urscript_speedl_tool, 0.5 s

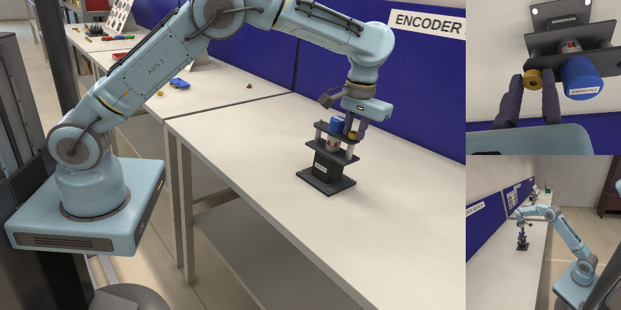R 290 329 700, -1 100 0, -61 0 79, 25. Base. Camera 497, 2 50 86, 100 -3 0

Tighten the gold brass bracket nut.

speedl(in_tool([-0.021, -0.013, 0.000, 0.01, 0.00, 2.08]), a=5)
rq_move(255)
set_base([0.000, 0.000, 0.000])
